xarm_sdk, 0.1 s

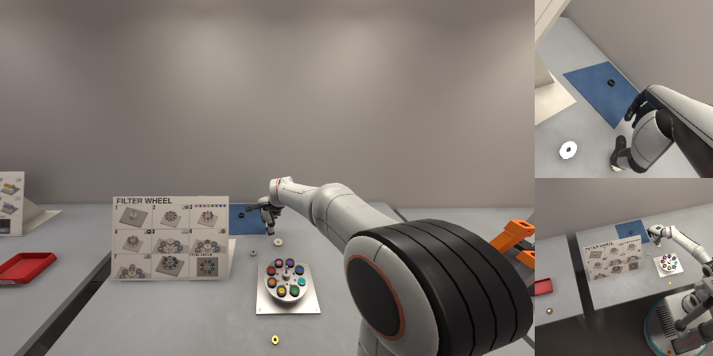R 630 142 69, -2 -1 -100, 97 24 -2, 21, tips 24 36 155, 24 97 156, 9 62 106, -14 57 93, -30 56 85. Base. Camera 33 154 629, 88 -2 -47, -3 -100 0
arm.set_servo_cartesian([629.9, 142.1, 68.9, -178.8, 0.5, 104.2])
arm.set_gripper_position(133)
arm.move_thumb(24.0, 36.4, 154.8)
arm.move_index(24.0, 96.7, 156.4)
arm.move_middle(9.2, 61.5, 105.7)
arm.move_ring(-13.8, 56.9, 93.5)
arm.move_little(-30.3, 55.5, 84.9)
base.move(0.0, 0.0, 0.0)

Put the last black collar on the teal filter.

arm.set_servo_cartesian([669.6, 155.0, 55.8, -179.9, 0.4, 113.2])
arm.set_gripper_position(136)
arm.move_thumb(24.1, 36.3, 154.4)
arm.move_index(23.8, 96.8, 156.3)
arm.move_middle(9.2, 61.6, 105.9)
arm.move_little(-30.0, 55.6, 85.0)
base.move(0.1, 0.1, 0.0)
